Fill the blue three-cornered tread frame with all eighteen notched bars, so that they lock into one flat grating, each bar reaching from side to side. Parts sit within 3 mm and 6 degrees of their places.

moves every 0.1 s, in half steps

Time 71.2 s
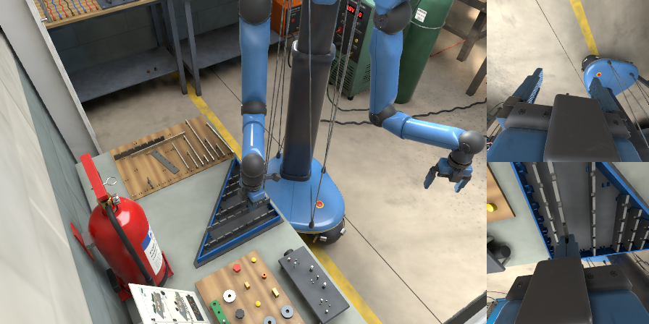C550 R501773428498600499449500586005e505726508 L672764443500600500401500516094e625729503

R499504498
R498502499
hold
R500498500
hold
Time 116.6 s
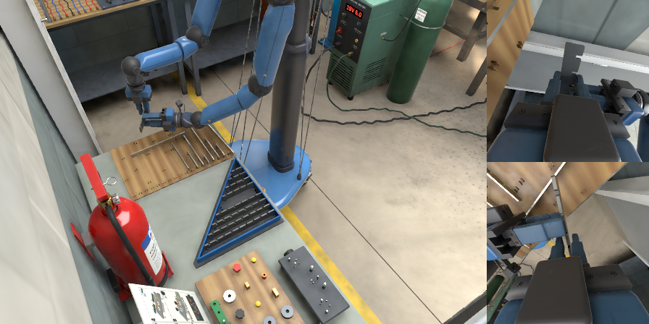C550 R388758541499600501400499502018e447702596 L388760532400500502500400499029e512713530

hold
hold
hold
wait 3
L502500501500500500517
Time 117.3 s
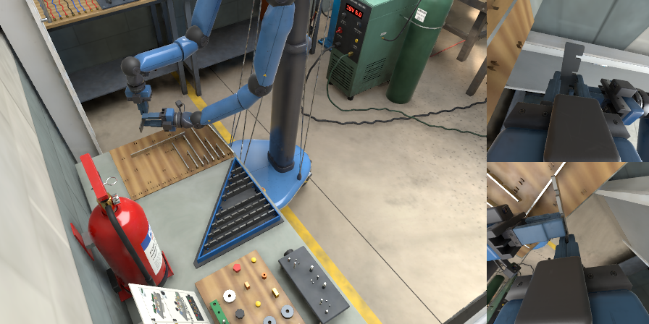C550 R388758541499600501400499502005e447702596 L388760532400500502500400499029e512713530

hold
hold
hold
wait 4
L506498500
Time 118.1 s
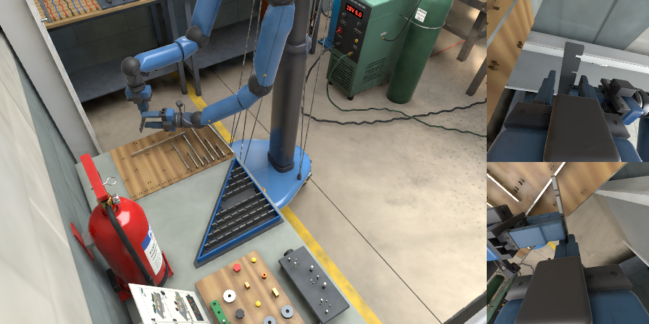C550 R388758541499600501400499502005e447702596 L388760532400500502500400499046e512713530

L515498500
L534498500
L552500499
L559498499
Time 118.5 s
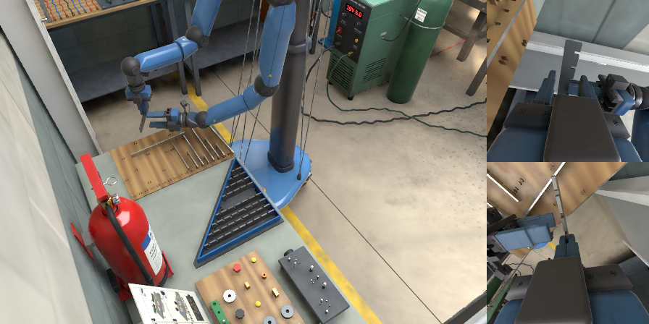C550 R388758541499600501400499502005e447702596 L395760532400500502500400499046e519713530

L554498499
L535500500
L515500500
L504500499
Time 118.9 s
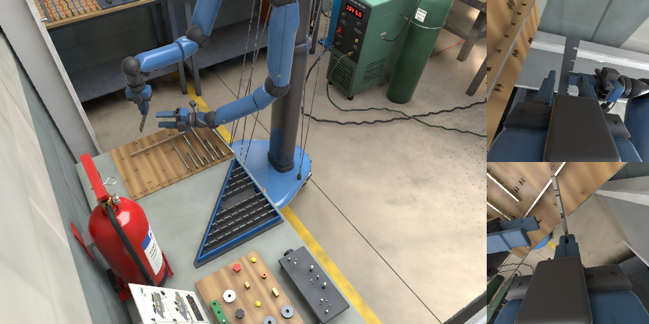C550 R389758541499600501400499502005e447702596 L403759532400500502500400499046e527714530

hold
hold
hold
R503490509500506500500 L501498498499500498500
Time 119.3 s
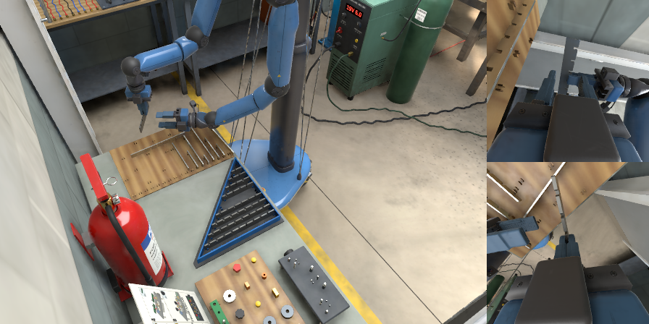C550 R388758541499600501400499502005e447702596 L403760532400500502500400499046e528714530

R504482522500514500500 L503498490500498494500
R510476551500534500500 L510500474500494485500
R516474580498554499500 L514500458501490477500
R521482606498570501500 L523498444501486469500
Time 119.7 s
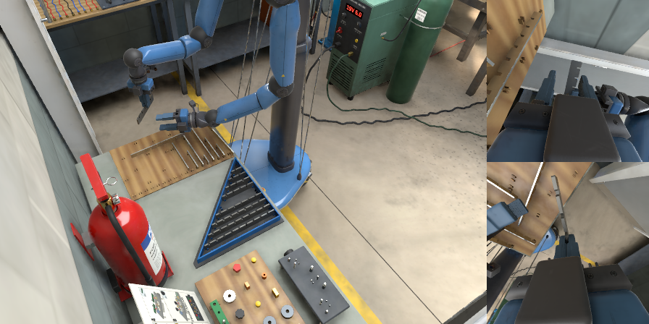C550 R390753552499600500404499527005e451706603 L405760527401511498489401499046e533713530

R522492621498582501500 L530496434502482465500
R521498627498586499500 L536498429503482461500
R519498627498586499500 L538500430506482460500
R519500627499584502500 L539500430508482461500
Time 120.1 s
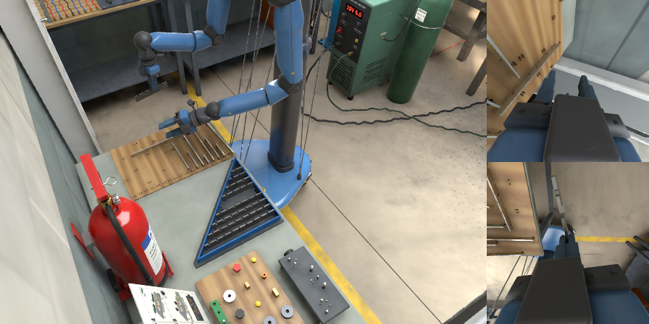C550 R395752579498600499438500579005e463712618 L412759512409539486462408493046e541712533

R521502627499584502500 L541498431508482461500
R519500625499586502500 L544498436508482461500
R519500620501582502500 L547498441509480461500
R515500603501570502500 L549498446511480462500
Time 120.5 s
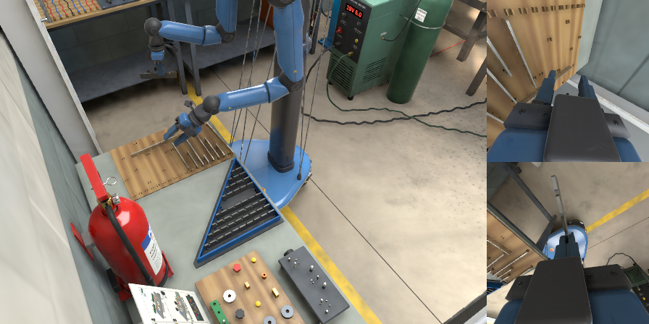C550 R399752606496600500497500600005e476714627 L422759498427564478438424481046e541712535

R512500579502554501500 L551496446511482462500
R507498548502532501500 L551496448513482462500
R504500522502514501500 L552496451516480461500
L555496456518482461500
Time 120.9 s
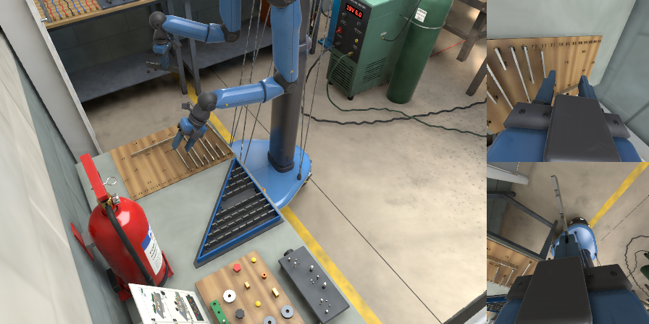C550 R401752618496600501524500597005e480714628 L434758487451585478423447464046e535713534

R499498502500502500500 L556492460519482464500
L559492463519482464500
R500498500 L560492466519482464500
L557492469520482466500
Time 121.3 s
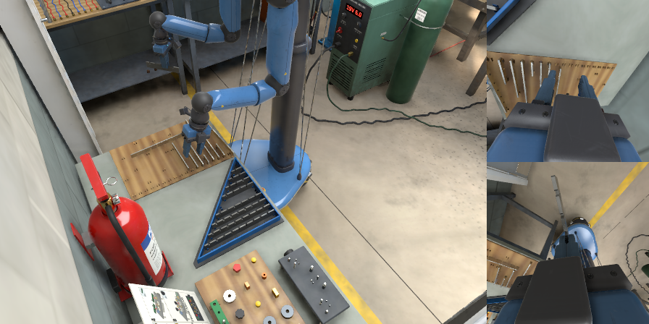C550 R401752618496600501525500597005e480714628 L445757480475596485419471450046e526714530

L554492474522482469500
L546492480518486474500
L533494487514490481500
L517498492508496488500
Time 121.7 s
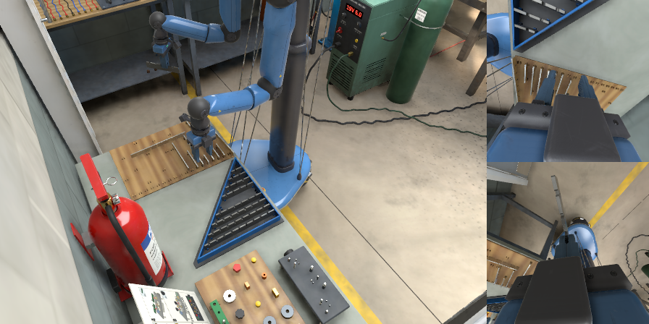C550 R401753618496600501525500597005e480714628 L457755475498600498422497437046e519713525

L507498496504498495500
hold
L500500500
hold
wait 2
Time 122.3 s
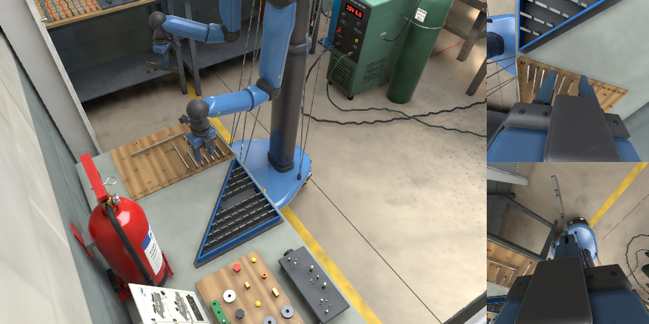C550 R401752618496600501525500597005e480714628 L458755474500600500423500436046e518713524

B500503503
B500510510
B500518517
B500524523
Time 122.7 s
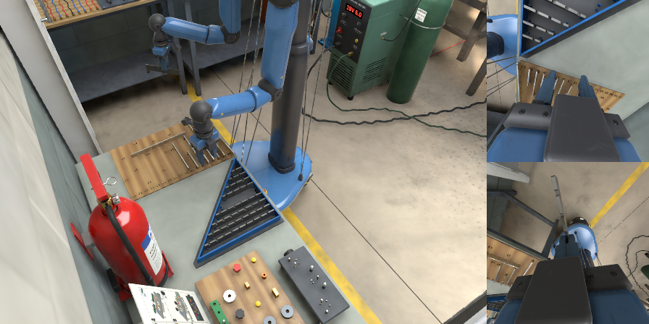C550 R401753612496600501523500597005e481714623 L463754470500600499425500434046e522713520

B500531530
B500537536
B500542541
B500547546
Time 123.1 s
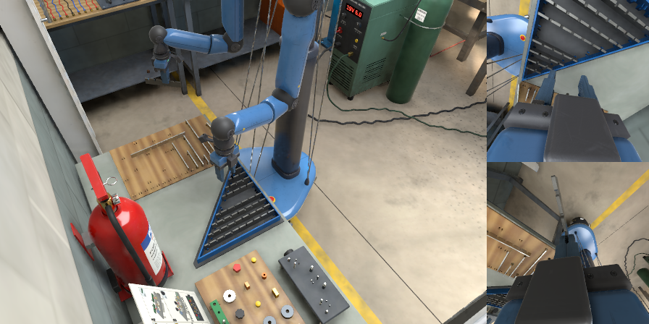C550 R407753584496600501512500599005e484714604 L483755450500600500432500427046e536713507

B499552551
B498555554
B498557557
B499559559
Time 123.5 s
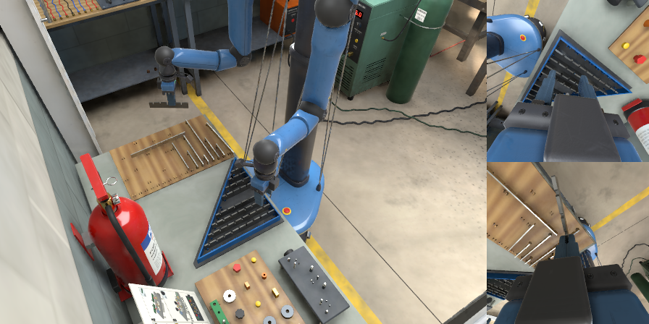C550 R420753544496600500496500600005e494714577 L517755424500600500445500416046e560713489

B499561561
B498561560
B498560559
B498559559
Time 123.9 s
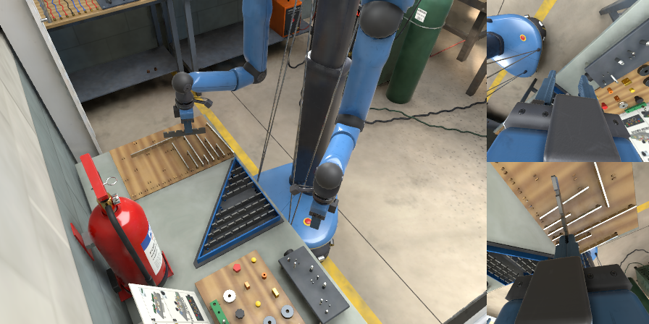C550 R443753503496600500477500597005e509714549 L560755403500600500462500408046e591713475

B499557557
B499554553
B499551550
B499545545
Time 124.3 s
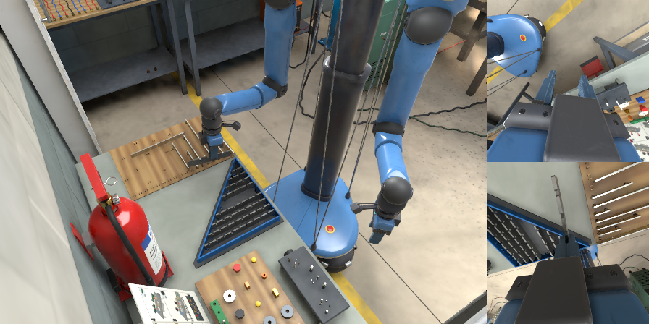C550 R470752470496600499461499592005e527714526 L603755390500600500477500403046e620713467

B500540540
B500535534
B500529528
B500521521
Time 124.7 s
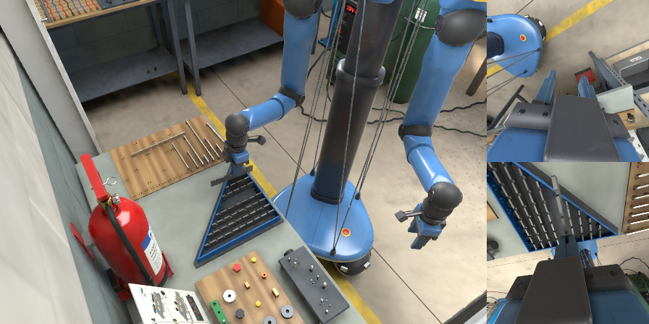C550 R490752451496600498452499588005e541714513 L630755387500600500488500401046e640713464

B501515515
B501508508
hold
hold
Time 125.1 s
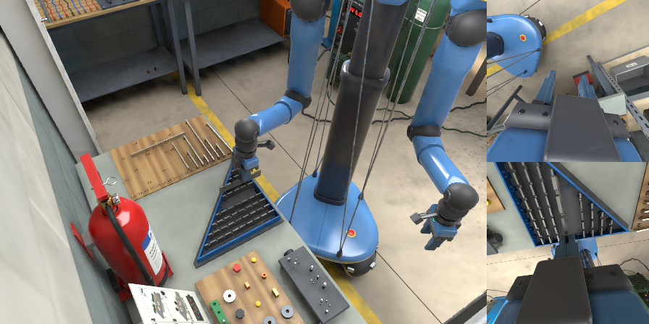C550 R496752447496600498449499586005e545714510 L638755386500600500491500400046e645713464

hold
hold
hold
hold
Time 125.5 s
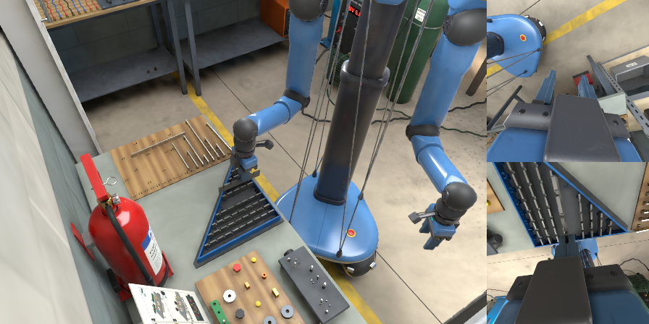C550 R495753447496600498449500586005e544714510 L637755386500600500491500400046e645713464

hold
hold
hold
R500502500 L500504500
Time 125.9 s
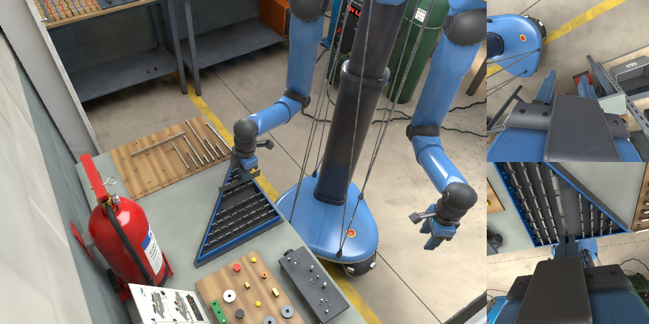C550 R495753447496600498449500586005e544714510 L637755386500600500491500400046e645713464

R500516500e500518500 L500516500e500518500
R502532501e500536500 L502534501e500536500
R502544501e500544500 L502546501e499544502
R500550500e501542502 L500550500e499542502
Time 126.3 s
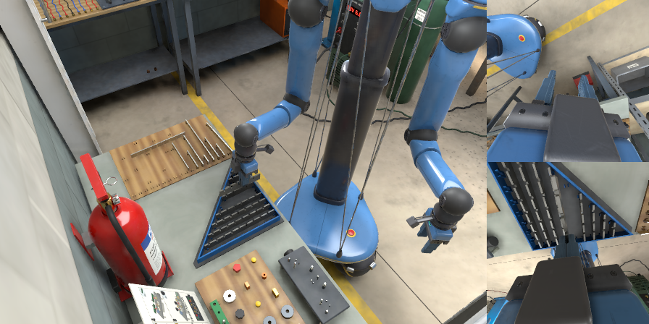C550 R495759447496600498449500586005e545720510 L638762386500600500491500400046e645719464

R500548500e502542501 L498548499e499542502
R499540502e500542500 L500542500e500542500
R500532500e499542498 L500532500e501542498
R500518500e497532497 L500518500e501532498
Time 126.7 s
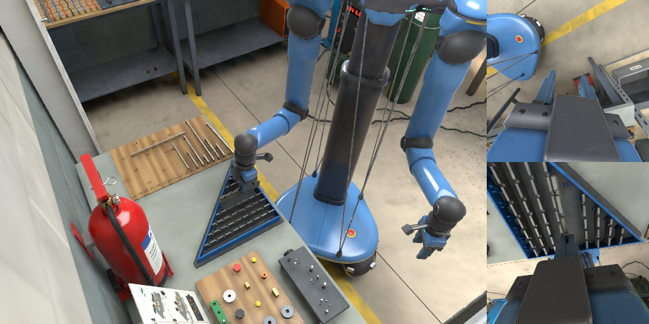C550 R495769447496600498449500586005e545729510 L637771386500600500491500400046e645729464

hold
hold
hold
hold
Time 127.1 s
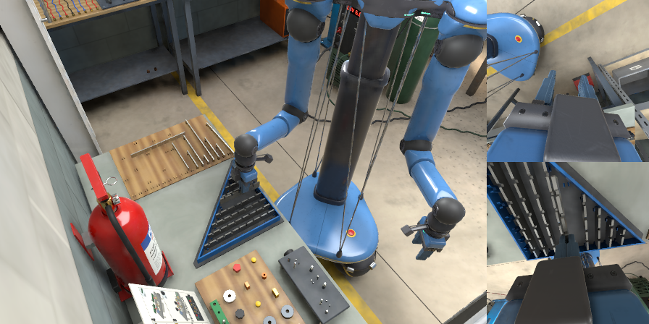C550 R495770447496600498449500586005e544731510 L637772386500600500491500400046e645730464

hold
hold
R499502502
R496506505
R493510508
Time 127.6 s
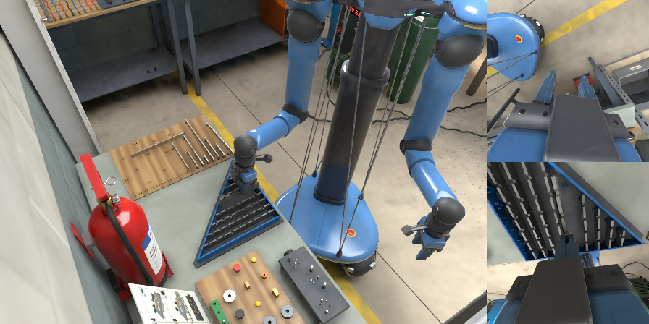C550 R495771448496600498449500586005e545731510 L637772386500600500491500400046e645730464

R491510510
R491510508
R494506505
hold
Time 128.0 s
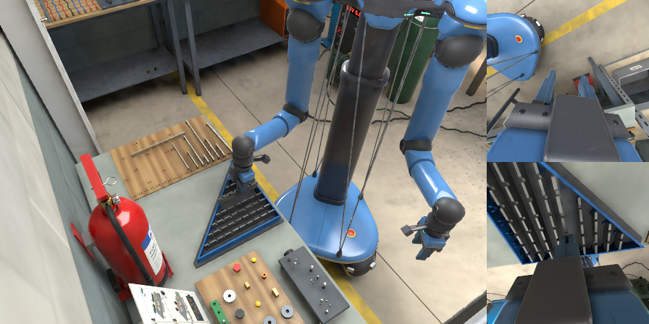C550 R493773449496600498449500586005e545731511 L637772386500600500491500400046e645730464

R499500502
hold
hold
hold
R500504500
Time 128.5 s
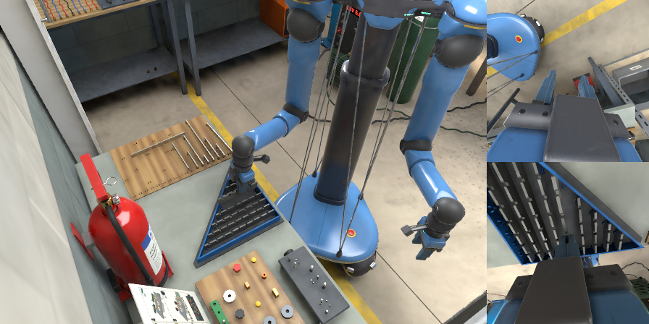C550 R493773449496600498449500586005e545731511 L637772386500600500491500400046e645730464

R500512500
R500514500
R502512501499498502500
R505506504
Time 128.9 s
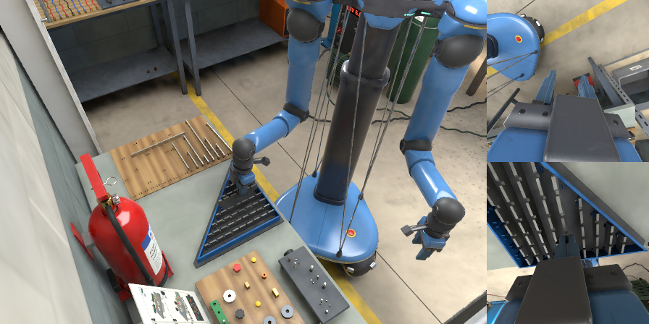C550 R493776449496600498448499586005e546731511 L637772386500600500491500400046e645730464

R507502506500500500500
R503502503501500496500
R502506501502500494500
R500510500504500495500
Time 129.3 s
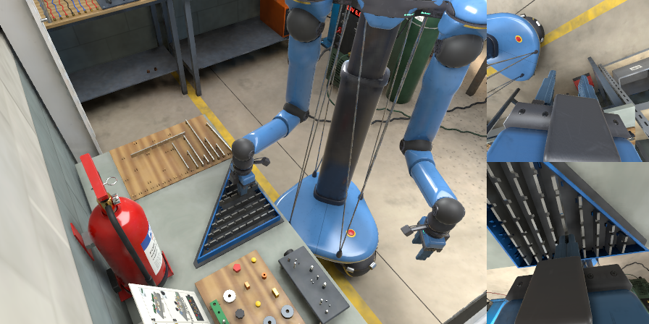C550 R494778449498600499449500586005e546731511 L637772386500600500491500400046e645730464

R499514502504500495500
R498516501
R500516500
R500514500
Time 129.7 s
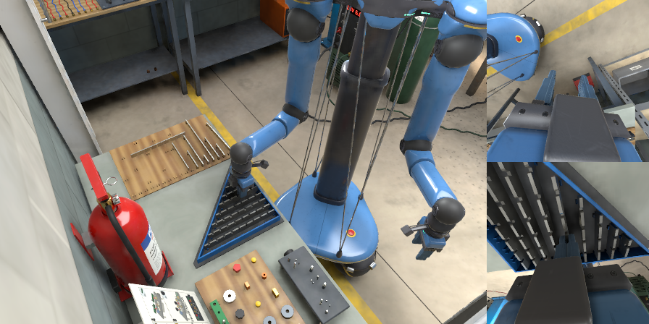C550 R493781450500600500449500586005e545731510 L637772386500600500491500400046e645730464

R500514500
R500510500
R500504500
R500502500
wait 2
R500504500500500500514
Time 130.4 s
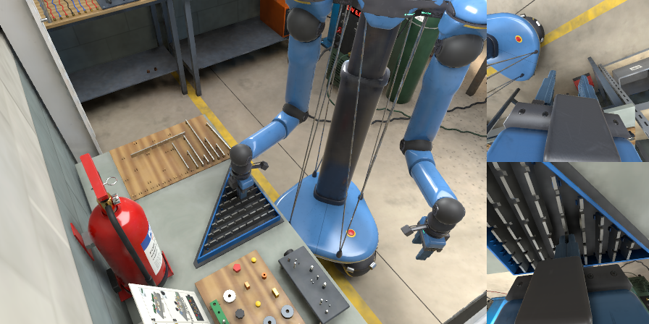C550 R493783450500600500449500586005e545731510 L637772386500600500491500400046e645730464

R500504500500500500508
hold
hold
hold
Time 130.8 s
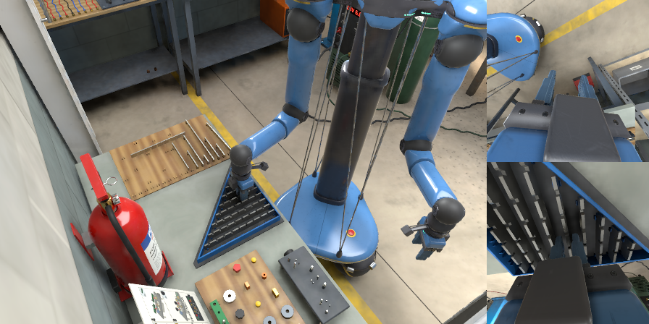C550 R493784450500600500449500586019e545731510 L637772386500600500491500400046e645730464

hold
hold
hold
hold
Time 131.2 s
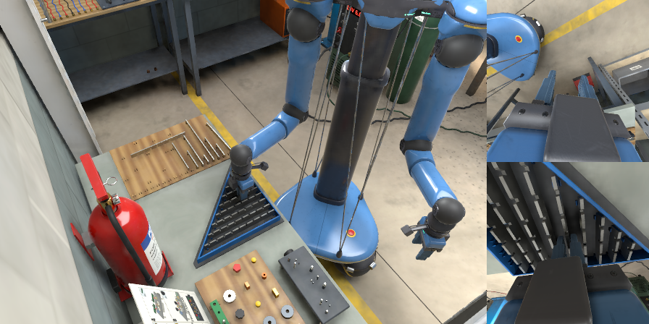C550 R493784450500600500449500586013e545731510 L637772386500600500491500400046e645730464

R500492500
R500482500
R499468504500502500500
R494456513500508500500
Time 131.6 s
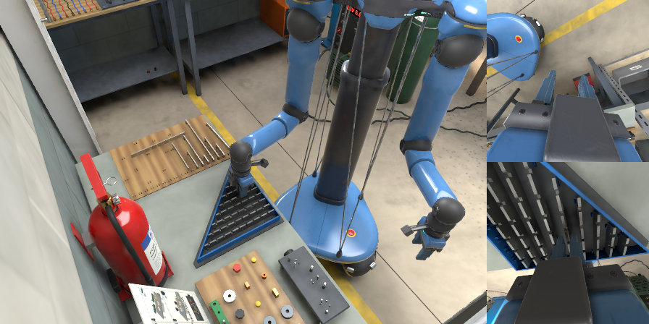C550 R493780450500600500449500586013e545731510 L637772386500600500491500400046e645730464

R480462534500522500500
R465476556500536500500
R451488579500550500500
R442496596500560500500
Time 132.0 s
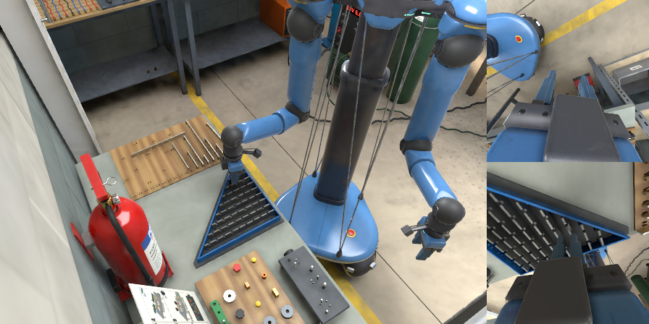C550 R484774464500600499479501598013e547731511 L637772386500600500491500400046e645730464

R438500603502564501500
R438502605502566501500
R435502606502566501500
R433500605502566501500
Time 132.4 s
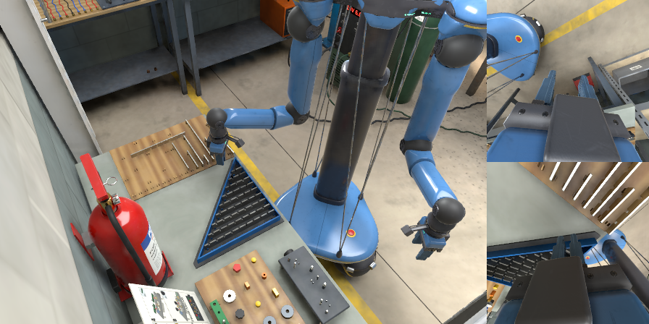C550 R470774487501600499528501596013e546731510 L637772386500600500491500400046e645730464

R431500605502566501500
R433502607502566501500
R435502606502564501500
R439502599502562501500
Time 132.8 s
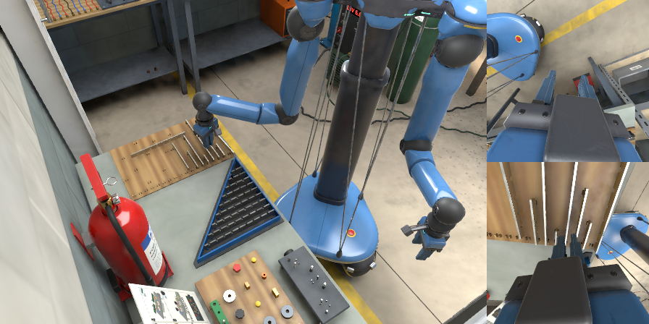C550 R456774510501600499570500571013e536730509 L637772386500600500491500400046e645730464

R448506583502552501500
R459512561502538501500
R475520534502522501500
R490522514502510501500
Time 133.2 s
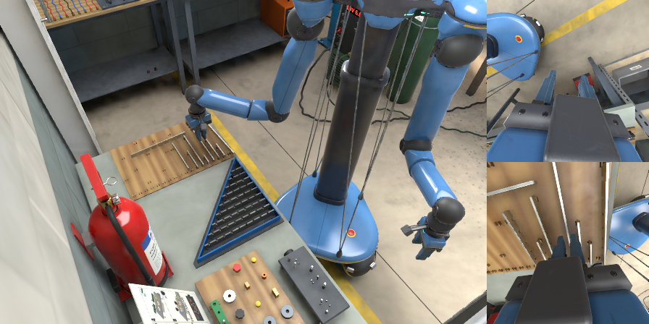C550 R449778521501600499586500551013e527729511 L637772386500600500491500400046e645730464

R497516503
R500510500
hold
hold
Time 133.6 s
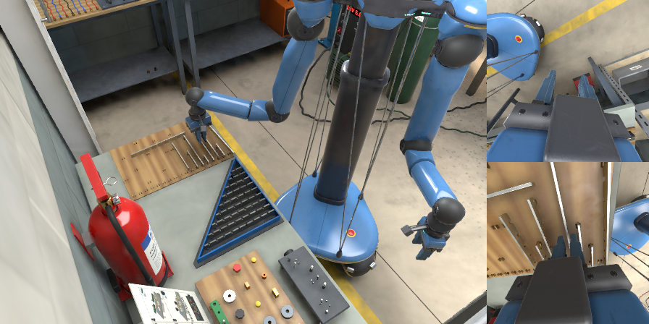C550 R449780521500600500586500551013e528729511 L637772386500600500491500400046e645730464

hold
R500504500
R499510502
R499518502
R500524500
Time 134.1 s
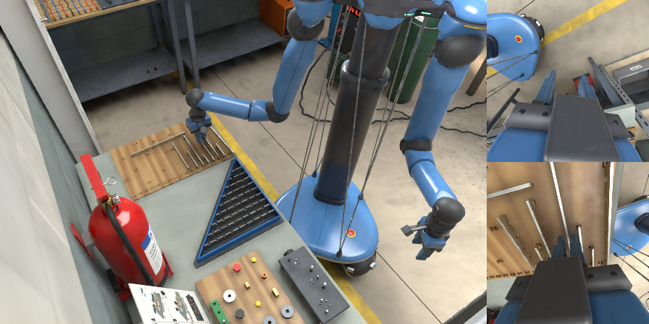C550 R449782522500600500586500551013e528729511 L637772386500600500491500400046e645730464

R500520500
R500510500
hold
hold
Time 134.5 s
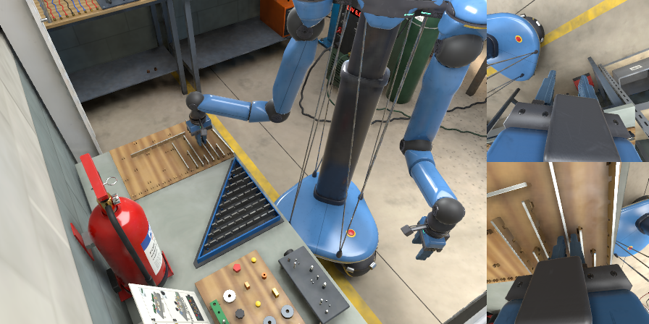C550 R449785522500600500586500551013e528729511 L637772386500600500491500400046e645730464

hold
R500500500500500500487
hold
hold
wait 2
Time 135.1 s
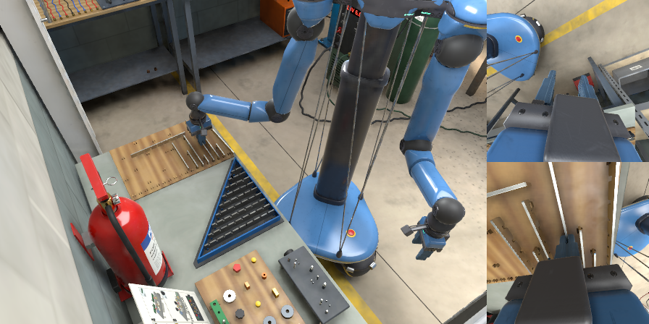C550 R449785522500600500586500551003e528729511 L637772386500600500491500400046e645730464

hold
R500494500
R499486502
R499474502
R500460500
